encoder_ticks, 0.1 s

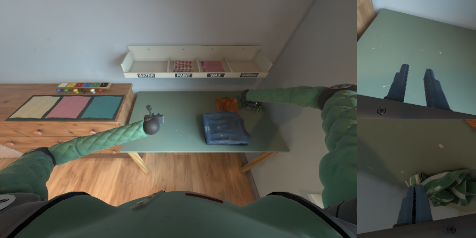R joints 78 46 -120 64 55 -64 -93, 881 -662 838, 13 -63 -77, 73 58 -35, 2. L joints 34 46 -68 129 -7 -83 76, 658 154 995, 83 7 -56, 5 -100 -5, 26. Torso joints 869. Base. Head 0 52. Camera 140 -2 1621, 61 0 -79, 0 -100 0
2930,2568,680,2771,2672,1324,993,2,2435,2576,1271,3515,1964,1108,2915,26,869,0,0,2048,2048,2638

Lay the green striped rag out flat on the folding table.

2942,2583,682,2795,2668,1312,993,3,2435,2576,1271,3514,1964,1108,2915,26,869,0,0,2048,2048,2638
